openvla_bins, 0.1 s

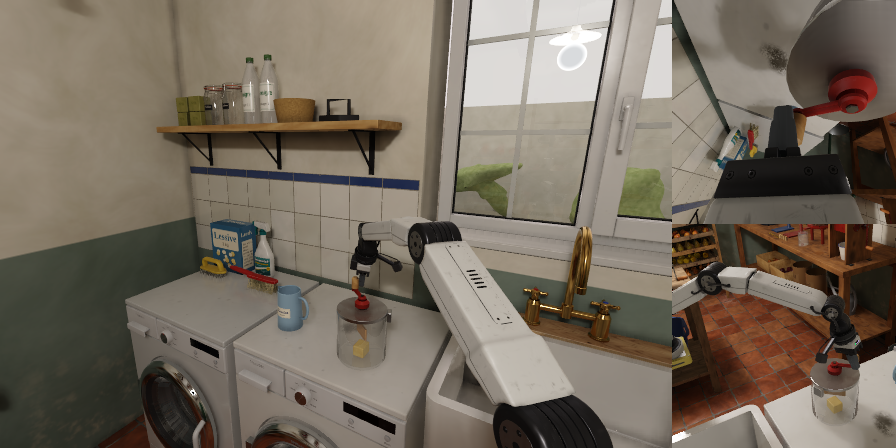R 80 181 1050, -8 84 54, -19 52 -83, 0. Camera 647, 0 -97 -24

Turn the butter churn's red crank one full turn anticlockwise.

117 129 123 126 128 129 1
